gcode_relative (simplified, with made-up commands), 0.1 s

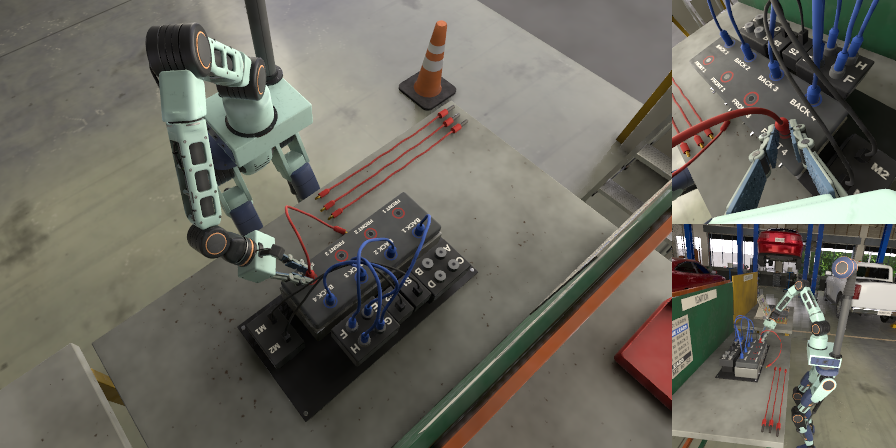R 488 -165 154, 35 52 -78, 83 -56 0, 20. Base. Camera 881 -370 1161, -39 31 -87, 63 78 -1

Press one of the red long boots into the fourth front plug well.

G91 G1 X-0.4 Y-0.1 Z1.0 A0.0 B0.0 C0.0 S10.1
